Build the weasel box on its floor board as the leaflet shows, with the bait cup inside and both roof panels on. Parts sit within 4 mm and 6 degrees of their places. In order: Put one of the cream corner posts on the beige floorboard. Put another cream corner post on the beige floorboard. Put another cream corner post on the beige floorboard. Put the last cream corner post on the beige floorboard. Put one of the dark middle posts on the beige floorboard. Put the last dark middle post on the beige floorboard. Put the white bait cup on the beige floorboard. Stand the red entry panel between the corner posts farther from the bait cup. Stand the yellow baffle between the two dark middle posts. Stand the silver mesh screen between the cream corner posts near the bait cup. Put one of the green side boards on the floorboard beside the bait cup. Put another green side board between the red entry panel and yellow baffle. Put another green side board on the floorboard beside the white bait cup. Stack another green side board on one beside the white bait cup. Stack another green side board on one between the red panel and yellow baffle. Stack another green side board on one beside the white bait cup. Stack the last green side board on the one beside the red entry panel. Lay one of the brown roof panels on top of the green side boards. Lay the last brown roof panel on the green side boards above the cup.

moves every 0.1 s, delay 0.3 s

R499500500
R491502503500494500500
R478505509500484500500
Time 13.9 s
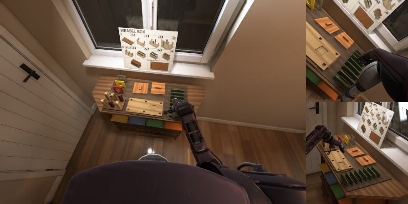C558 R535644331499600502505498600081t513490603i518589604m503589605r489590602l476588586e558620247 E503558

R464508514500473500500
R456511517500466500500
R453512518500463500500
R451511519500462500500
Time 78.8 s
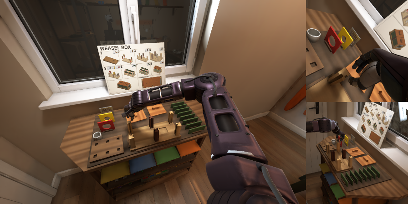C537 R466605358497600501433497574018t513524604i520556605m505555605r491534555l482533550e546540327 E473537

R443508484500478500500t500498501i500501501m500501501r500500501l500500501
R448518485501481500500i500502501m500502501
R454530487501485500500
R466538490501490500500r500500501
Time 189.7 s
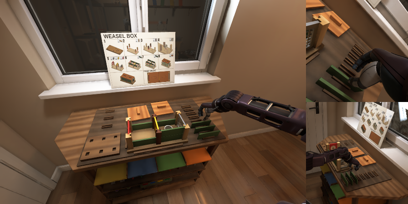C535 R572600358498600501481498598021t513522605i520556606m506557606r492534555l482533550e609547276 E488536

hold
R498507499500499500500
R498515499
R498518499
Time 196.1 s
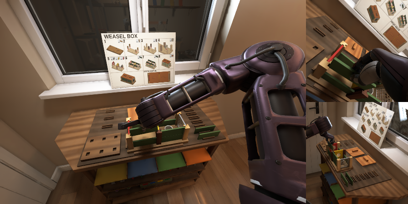C535 R493584326495600505484495599003t512530605i520546606m505547605r492535550l482534545e560515306 E488536

R498491500498500505500
R499492500498500504500
hold
hold
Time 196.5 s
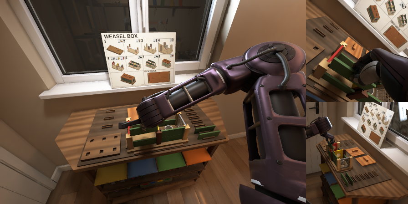C535 R493583326493600504484495599003t512530605i520546606m505547605r492535550l482534545e561515306 E488536

hold
R499502499500500499500
R499503498499500497500
R499503499
R499503499
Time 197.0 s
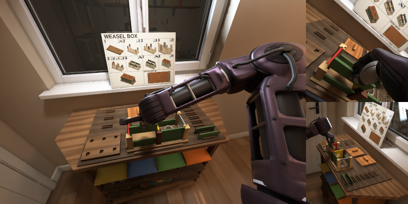C535 R492581326490600502484496599003t512530605i520546606m505547605r492535550l482534545e563515305 E488536

R500503499
R500503499
R499502499e497498499
hold
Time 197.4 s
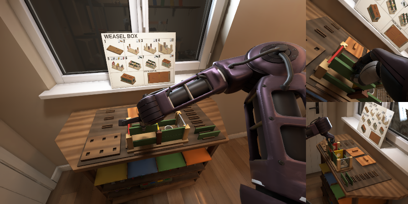C535 R492583326493600501484497599003t512530605i520546606m505547605r492535550l482534545e561515306 E488536

hold
hold
hold
R499511499
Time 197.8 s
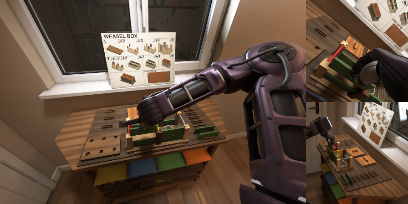C535 R492584326493600501484497599003t512530605i520546606m505547605r492535550l482534545e561515306 E488536

R499522500
R500527499500500499500
R500524499t501505499m500498499
R499514498t500502500i500499500m500499500
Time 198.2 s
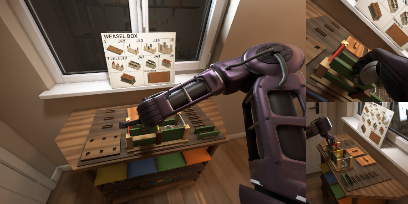C535 R492586326493600501484497599003t512530605i520546606m505547605r492535550l482534545e560515307 E488536

R499505499t500499500i500501500m500501500
Rt500497500i500503500m500503500
Rt500495500i500505500m500505500
Rt500495500i500507500m500505500r500499502l500499502
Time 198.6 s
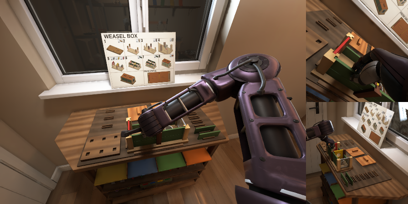C535 R492594326494600501484498599005t512530605i520547606m505547605r492535550l482534545e558521310 E488536

Rt500497500r500499504l500499503
Ri500502500m500502500r500499504l500499503
Rt501501500r500499503l500500503
R500494499r500500502
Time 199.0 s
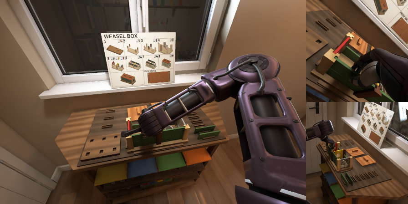C535 R492594326494600501484498599015t512525605i520552606m505552605r492535551l482533546e558521310 E488536

R499484499
R507476501t500497500i500503500m500503500e513484488
R520475505
R535482508
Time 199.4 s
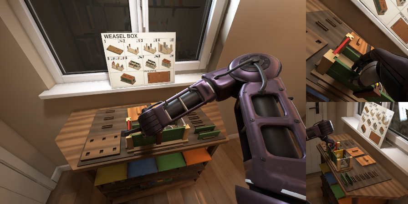C535 R493593326494600501484498599016t513525605i520553606m505554605r492534555l482533549e558521310 E488536

R547492511500500499500
R552499513500499498500e554515476
R553502514e553519472
R552502514500499499500e553528470
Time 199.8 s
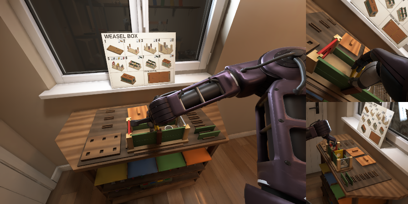C535 R502585329494600502484497599021t513522605i520556606m505556605r492534555l482533550e569517304 E488536

R553503515500499499500e549536469
R555503515500500498500e545540467
R555503514500500498500
R555503514500499498500
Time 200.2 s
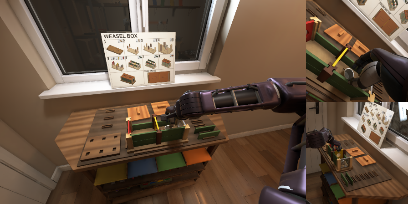C535 R524585334495600501483498598022t512522605i520556606m505557605r492534555l482533550e590525293 E488536

R554503515
R554504515500499498500
R552507514
R550515514
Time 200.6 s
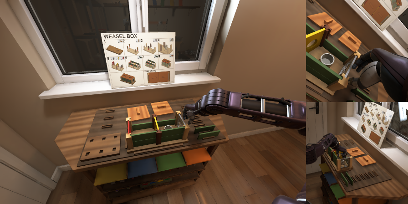C535 R543586340496600501482498598022t512522605i520556606m505557605r492534555l482533550e606539280 E488536

R546525513501500498500
R536532510
R520534505
R508527501
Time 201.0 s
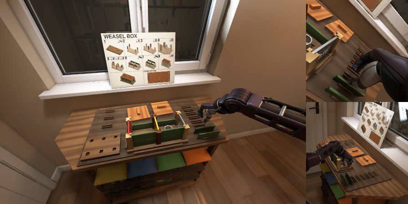C535 R567591347497600501481499598022t512522605i520556606m505557605r492534555l482533550e612548270 E488536

R501514500
R499503500500500500500
hold
hold
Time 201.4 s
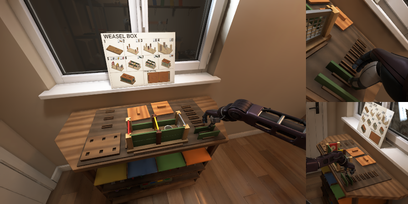C535 R575603349499600501481499598022t512522605i520556606m505557605r492534555l482533550e613552267 E488536

R498508500
R497516501
R498518501
R499513500
R499507499
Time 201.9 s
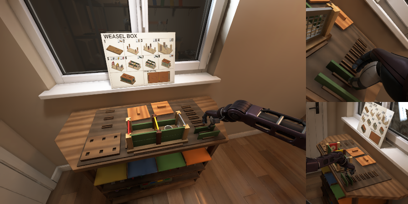C535 R575604349499600501481498598022t512522605i520556606m505557605r492534555l482533550e613552268 E488536

hold
hold
Rt500508500i500493500m500495500
hold
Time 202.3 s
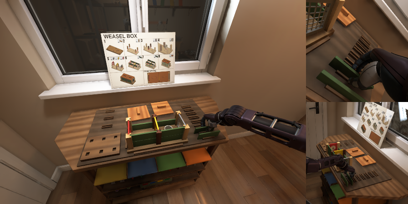C535 R575610349499600501481499598022t512522605i520556606m505557605r492534555l482533550e612552269 E488536

Rt500508499i500492499m500495500
Rt500507499i500492499m500495500
Rt500506500m500495500
Rt500500499i500499500m500494500
